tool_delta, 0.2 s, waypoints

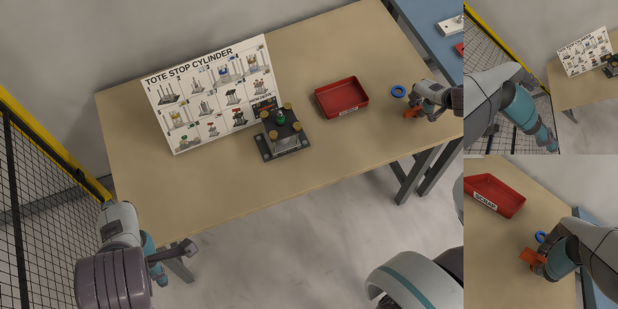R 467 1310 796, -2 100 5, -32 -5 95, 9, tips 21 42 153, 29 71 155, 6 72 154. L -255 754 210, 0 100 0, 52 0 -85, 119, tips 21 14 152, 30 -130 154, 6 -130 154. Base. Camera 1350, -11 89 45, 99 12 0

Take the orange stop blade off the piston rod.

R500499503500500500491t500500500i500501501 L501499500 B500500500
